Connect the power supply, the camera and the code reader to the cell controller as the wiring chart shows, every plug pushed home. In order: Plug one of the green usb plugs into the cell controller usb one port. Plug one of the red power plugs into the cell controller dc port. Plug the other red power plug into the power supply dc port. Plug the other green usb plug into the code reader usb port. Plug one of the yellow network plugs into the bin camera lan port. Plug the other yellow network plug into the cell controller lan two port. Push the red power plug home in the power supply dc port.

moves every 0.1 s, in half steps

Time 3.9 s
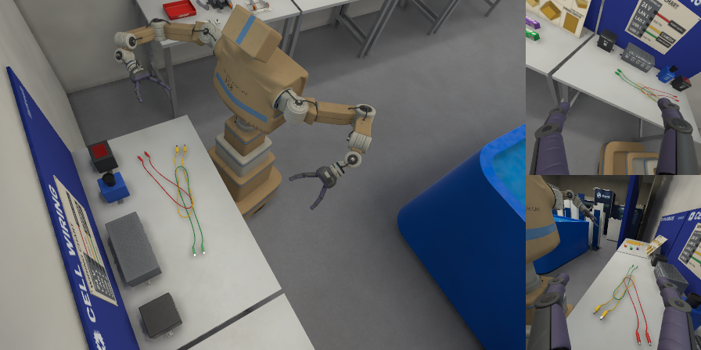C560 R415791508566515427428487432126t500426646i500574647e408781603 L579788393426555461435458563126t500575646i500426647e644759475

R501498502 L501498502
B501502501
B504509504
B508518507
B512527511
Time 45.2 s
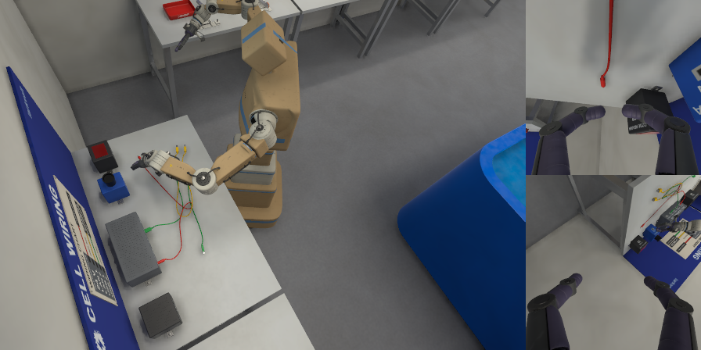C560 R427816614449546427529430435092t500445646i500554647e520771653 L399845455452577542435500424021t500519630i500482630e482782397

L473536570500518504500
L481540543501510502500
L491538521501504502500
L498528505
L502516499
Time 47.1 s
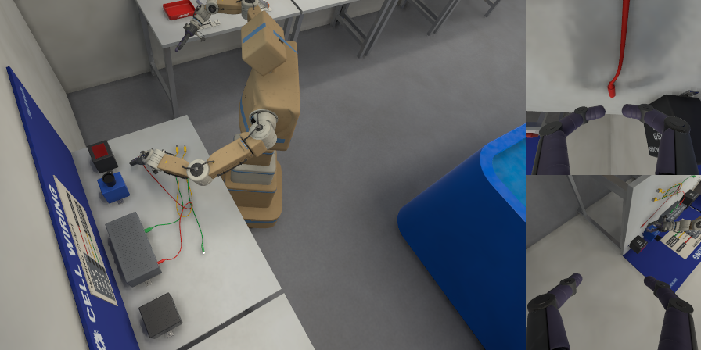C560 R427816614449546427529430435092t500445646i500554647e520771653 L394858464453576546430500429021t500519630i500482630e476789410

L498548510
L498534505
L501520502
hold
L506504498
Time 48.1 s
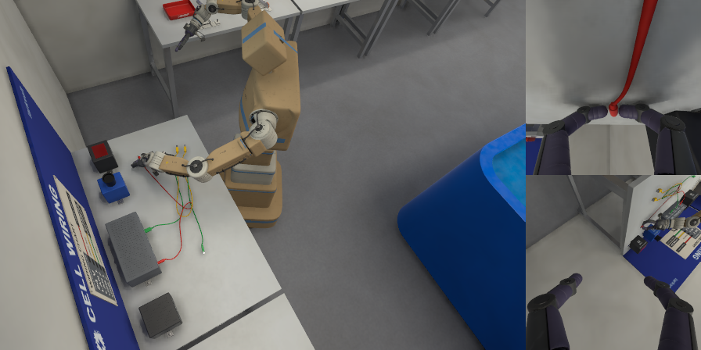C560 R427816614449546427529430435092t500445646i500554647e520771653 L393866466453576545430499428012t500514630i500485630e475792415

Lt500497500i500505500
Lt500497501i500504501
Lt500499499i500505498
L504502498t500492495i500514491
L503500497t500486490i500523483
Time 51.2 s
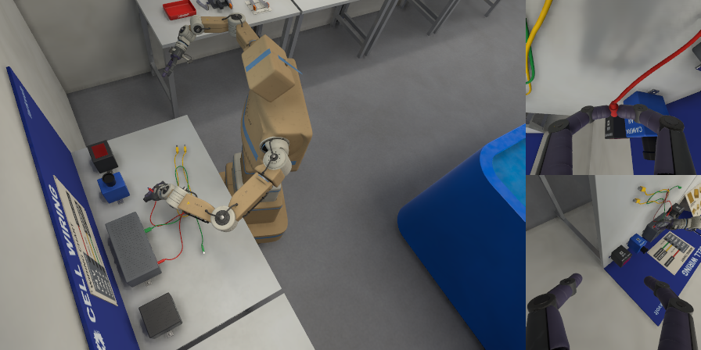C560 R417816559462546420539430441092t500445646i500554647e503771613 L419847409446576537443500418006t500512630i500490630e505785356

B494557538
B495551534
B496540526
B497526517
B499513508
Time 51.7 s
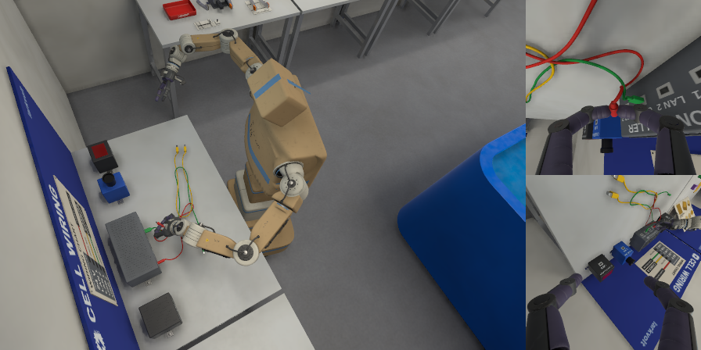C560 R416816522470546417545430445092t500445646i500554647e495771585 L434847373443576532451500413006t500512630i500490630e524785330

hold
hold
hold
hold
hold
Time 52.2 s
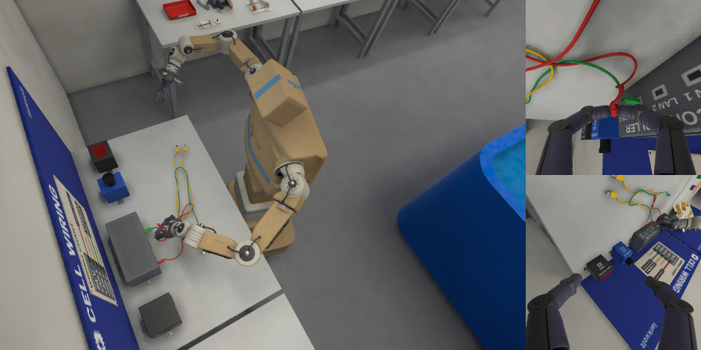C560 R415816522471546416545430445092t500445646i500554647e495771584 L434847372443576531452500412006t500512630i500490630e525785329

hold
hold
hold
hold
hold
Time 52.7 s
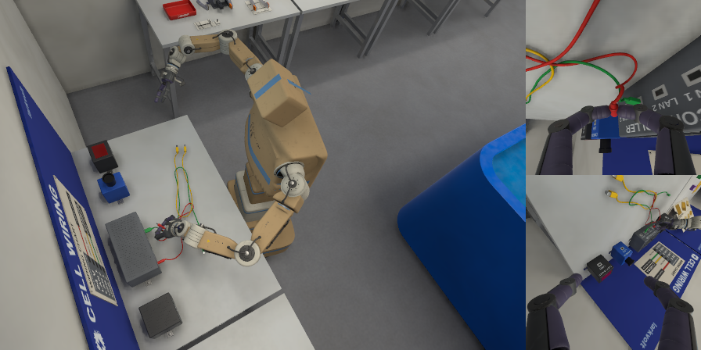C560 R415816522470546416545430445092t500445646i500554647e495771584 L434847372443576531452500412006t500512630i500490630e525785329

L513496484500494500500
L523494467500486500500
L535494444500478500500
L544494425501470497500
L553494410501464497500
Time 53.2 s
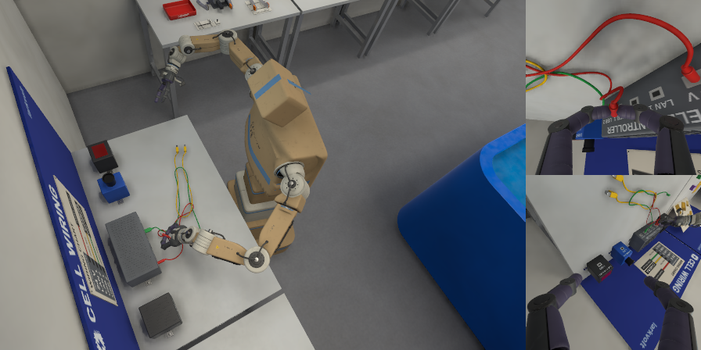C560 R415816522470546416545430445092t500445646i500554647e495771584 L440846362439576523465500406006t500512630i500490630e533784324

L562494400499460498500
L563494397499458498500t500493496
L562494396499458498500t500492495i500514491
L556494396501458497500t500490494i500516489
L554492397501460497500i500516490
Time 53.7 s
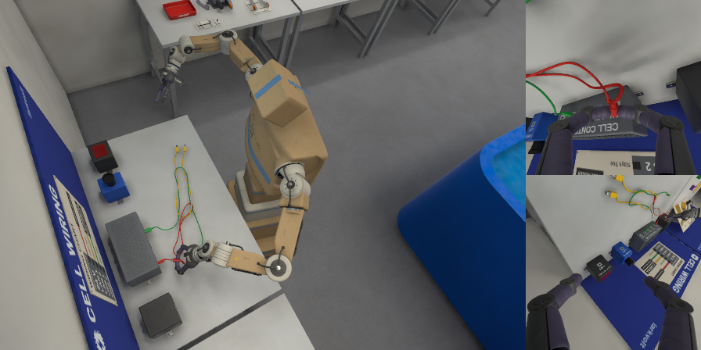C560 R415816522470546416545430445092t500445646i500554647e495771584 L456845332437578497505501400006t500512630i500490630e551780316

L554490397499458498500t500492495i500514491
L554492401499458498500t500493496i500513492
L553494404499460498500
L553498404499462498500
L540508414499466498500
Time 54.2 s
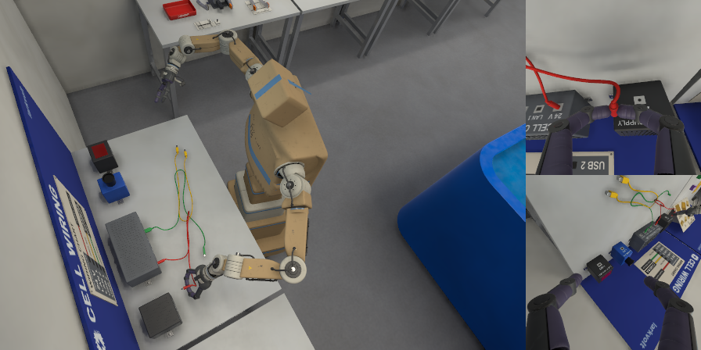C560 R415816522470546416545430445092t500445646i500554647e495771584 L468844309442578477536500407006t500512630i500490630e563774313

L525518426499474498500
L506530448499482498500
L492534466e476514504
L486532482t500492495i500514491
L487520490498498501500t500490494i500516489
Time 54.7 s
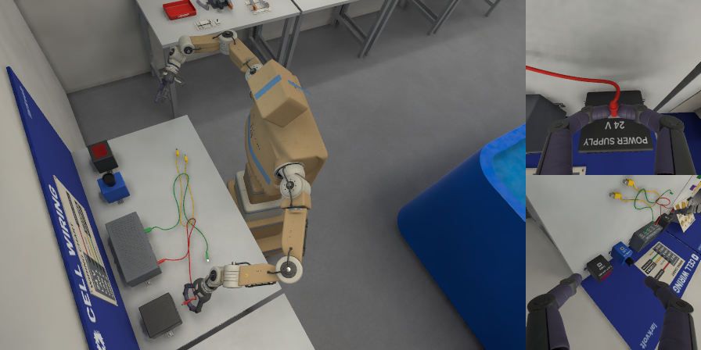C560 R415816521470546416545430445092t500445646i500554647e495771584 L468852295447579470549500413006t500512630i500490630e560777314

L495510498i500516490
Lt500493495i500513492
L503498501t500493496
hold
hold
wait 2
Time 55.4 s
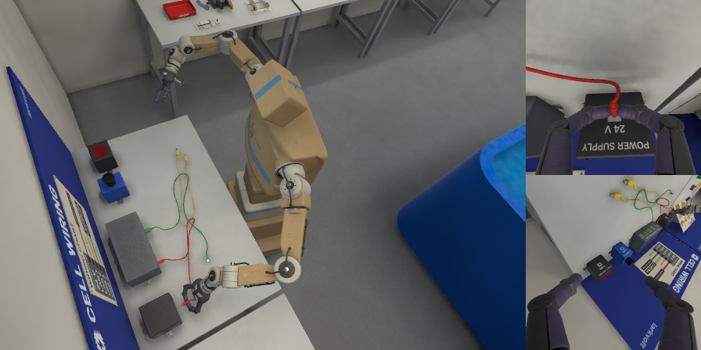C560 R415816521470546416545430445092t500445646i500554647e495771584 L468854295447579469550499413006t500512630i500490630e559778314

L492500497502502499500
L484502492503504497500
L480502489503504497500
L484500492503502497500
L489500494
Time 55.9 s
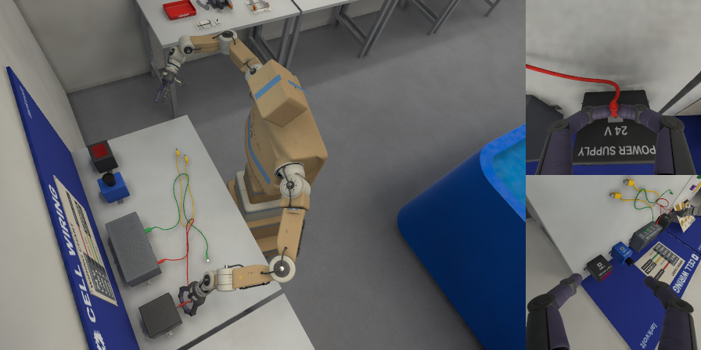C560 R415816521470546416545430445092t500445646i500554647e495771584 L464855293448581472548500412006t500512630i500490630e555779315

L494500496
L498498496
hold
Lt500491494i500515491
Lt500489493i500517489
Lt500487491i500520486
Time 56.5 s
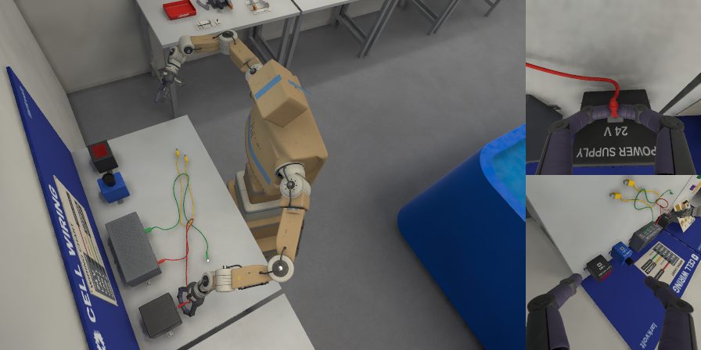C560 R415816521470546416545430445092t500445646i500554647e495771584 L463855293449581472548500412006t500513630i500490630e553780315

Lt500485490i500522484
Lt500483488i500525481
L499496498502502495500
L499494498504502490500t500482487i500526480
L499494498506502489500
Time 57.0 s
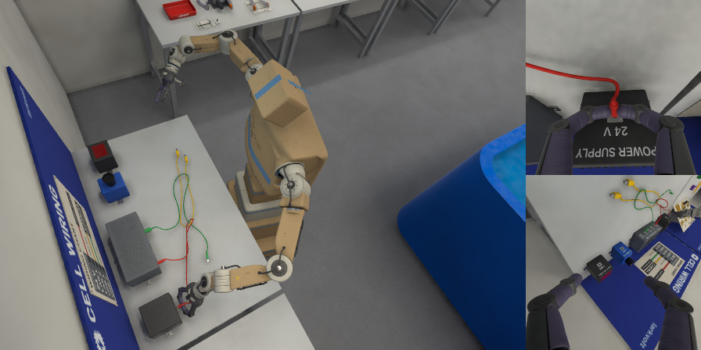C560 R415816521470546416545430445092t500445646i500554647e495771584 L463855293451583474547499412006t500512630i500490630e551779316

L499494498505502491500
hold
hold
hold
hold
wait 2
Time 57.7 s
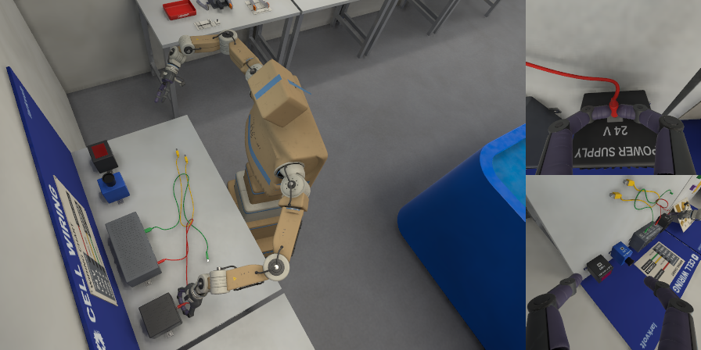C560 R415816522470546416545430445092t500445646i500554647e495771584 L463855292455586476546499411006t500512630i500490630e549779316

L498496501501498497500
L496494500503496497500
L495494498503496497500
L492496497
L491496495
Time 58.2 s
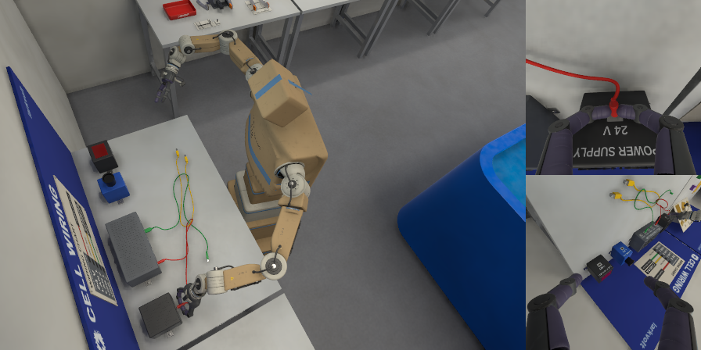C560 R415816522470546416545430445092t500445646i500554647e495771584 L463854292457587476548500412006t500512630i500490630e546779317

L489496494
L486494493
L486494493
hold
hold
hold
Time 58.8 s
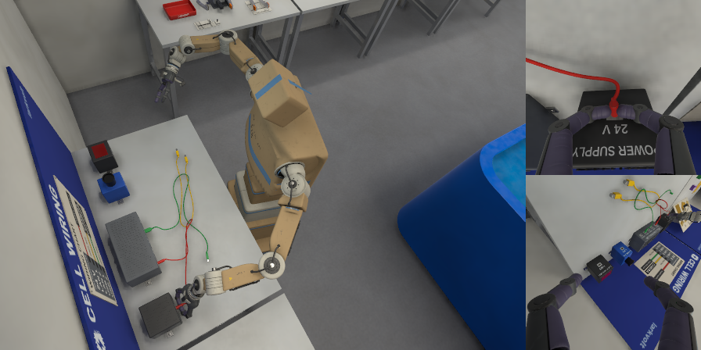C560 R415816522470546416545430445092t500445646i500554647e494771584 L462854292458587476548499412006t500512630i500490630e544779317

L495496498t500486490i500521487
L497496499t500495497i500508496
L498496501t500501500i500499500
L500494500t500503500i500497500
L503488501t500505500i500494500
L513476505t500506500i500493501
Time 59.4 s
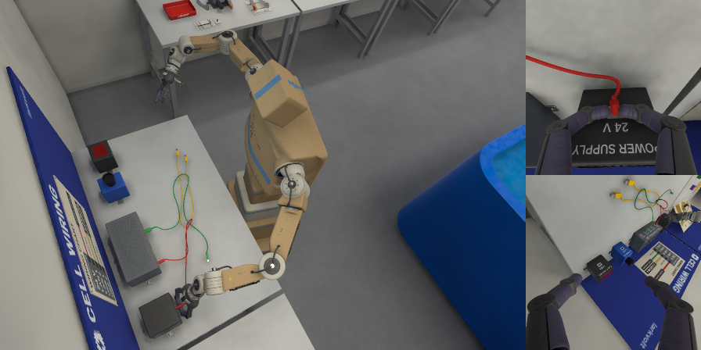C560 R415816521470546416545430445092t500445646i500554647e495771584 L461854292457587476548500412011t500516630i500488630e545779317

L522460510t500503500
L529440516
L530424520t500499500i500499500
L531424517
L526434515
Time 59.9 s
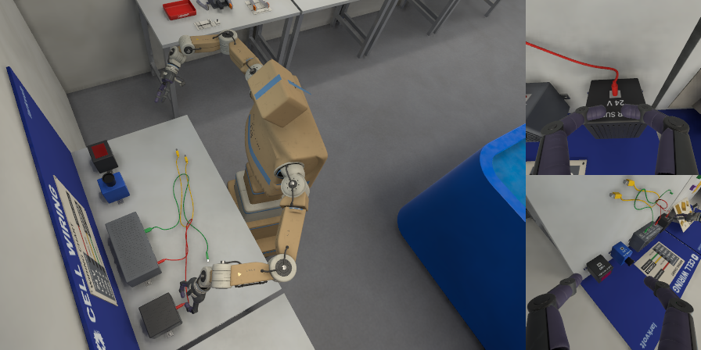C560 R415816522470546416545430445092t500445646i500554647e495771584 L468839295457587476548499412018t500518630i500483631e553772314

L515460509
L506484504
hold
hold
hold
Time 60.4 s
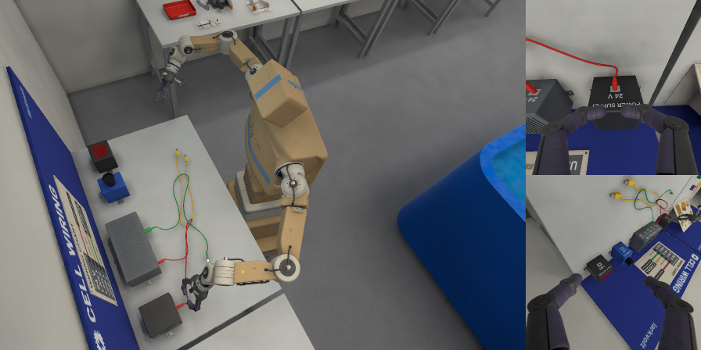C560 R415816521470546416545430445092t500445646i500554647e495771584 L470834296457587476548500412018t500518630i500483631e554770313

hold
L503498501
L503498503
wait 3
B500501503
B500504511
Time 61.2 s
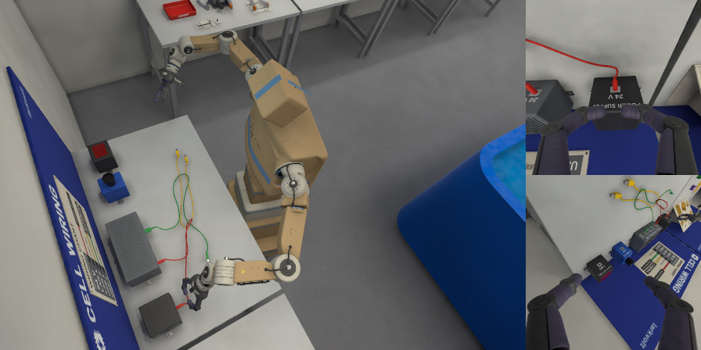C560 R415816521470546416545430445092t500445646i500554647e494771583 L470834297457587476548500412018t500518630i500483631e555770313

L502498499 B499508522
B498511534
B497514545
B497518555
B496521564
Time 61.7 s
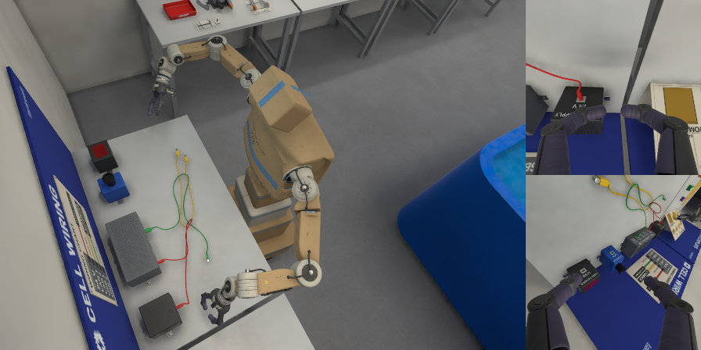C560 R411816501480546413551430451092t500445646i500554647e481771569 L490834284460587471558500418018t500518630i500483631e576770309

B496523572
B495524576
B495526581
B495527582
B495526581
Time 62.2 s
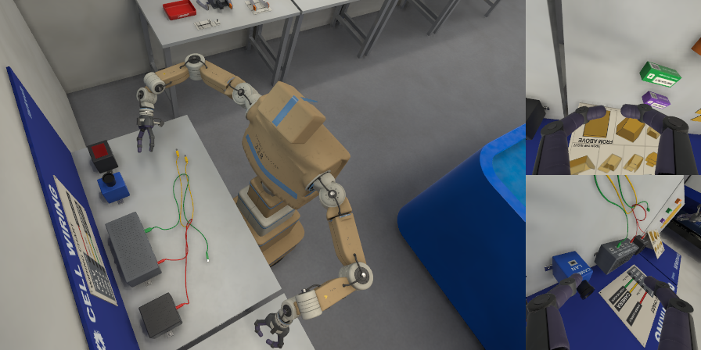C560 R410816450504546411562430466092t500445646i500554647e459771533 L544834262469587462577500437018t500518630i500483631e622770309

B495526579
B495524573
B496523570
B496520562
B497517553
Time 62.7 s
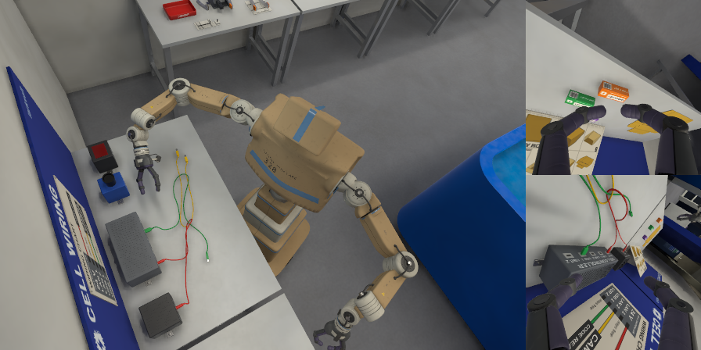C560 R424816396529546416570430485092t500445646i500554647e448771495 L607834255481587455592500461018t500518630i500483631e663770321

B498513540
B499510529
B499506518
hold
hold
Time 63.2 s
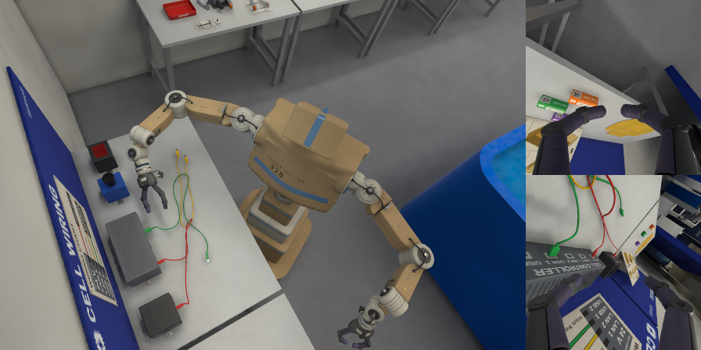C560 R432816380537546419571430492092t500445646i500554647e446771481 L627834256485587453595500470018t500518630i500483631e676770327

hold
hold
hold
R520504491501498508500t500502500i500498500 L495492509501504508500t500501500i500499500
R543514479503494518500t500508500i500494500 L487484516503510518500t500506500i500494500
